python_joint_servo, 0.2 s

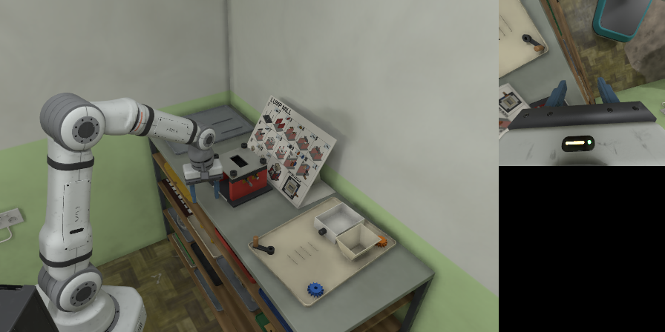R joints 38 12 114 0 54 123, 412 -272 219, 0 0 -100, -34 94 0, 60. Torso joints 493. Base. Camera -493 -466 1018, 80 5 -60, 6 -100 0
arm.servo_j([0.655, 0.203, 1.988, -0.002, 0.949, 2.144])
arm.gripper.move(0.060)
torso.move(0.493)
base.move(0.000, 0.000, 0.000)

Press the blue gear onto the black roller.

arm.servo_j([0.657, 0.219, 1.974, -0.002, 0.951, 2.141])
base.move(-0.015, 0.000, -0.126)
